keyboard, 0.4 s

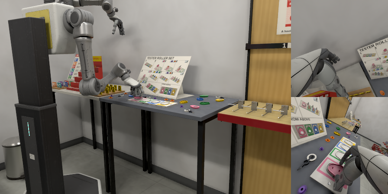R -64 316 1625, 13 98 17, 78 0 -62, 23, tips 15 23 122, 17 75 124, 7 49 67, -11 47 60. L -219 -152 1999, 0 100 0, -51 0 -86, 104, tips 9 10 133, 25 -112 135, 7 -113 135, -11 -113 131. Base. Camera 1196, -1 19 98, 100 3 0

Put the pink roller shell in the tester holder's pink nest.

R> d3 f4 w1 x15
